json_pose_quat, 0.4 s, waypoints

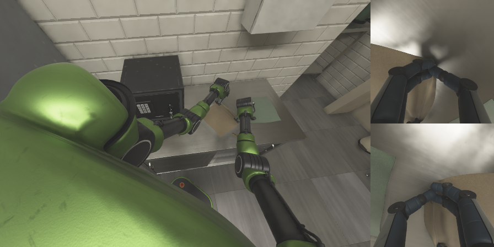R 706 27 913, 0 -1 -100, -96 29 -1, 0, tips 0 -2 139, 12 6 143, -12 4 142. L 764 216 914, 0 1 -100, 99 -16 0, 0, tips 0 3 139, 12 -5 142, -12 -6 142. Camera 90 42 1670, 41 31 -86, 61 -80 0
{"right": {"position": [0.706, 0.027, 0.913], "rotation": [0.000, 0.594, -0.804, 0.004], "gripper": 0.000, "thumb": [0.000, -0.002, 0.139], "index": [0.012, 0.006, 0.143], "middle": [-0.012, 0.004, 0.142]}, "left": {"position": [0.764, 0.216, 0.914], "rotation": [0.002, -0.760, -0.650, -0.001], "gripper": 0.000, "thumb": [0.000, 0.003, 0.139], "index": [0.012, -0.005, 0.142], "middle": [-0.012, -0.006, 0.142]}}

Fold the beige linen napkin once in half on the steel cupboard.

{"right": {"position": [0.703, 0.029, 0.913], "rotation": [0.001, 0.594, -0.804, 0.004], "thumb": [0.000, 0.014, 0.129], "index": [0.012, -0.010, 0.135], "middle": [-0.012, -0.010, 0.135]}, "left": {"position": [0.760, 0.215, 0.913], "rotation": [0.003, -0.760, -0.650, -0.001], "thumb": [0.000, -0.013, 0.130], "index": [0.012, 0.010, 0.135], "middle": [-0.012, 0.009, 0.135]}}
